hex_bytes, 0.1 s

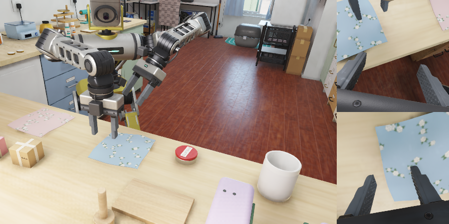R -163 424 649, 1 100 -1, 96 -1 -27, 54. L -96 365 780, -52 76 -39, -60 0 80, 79. Camera 466, 3 47 88, 100 -6 0

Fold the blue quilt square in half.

7FF7FA817800800800836800800800800800800482
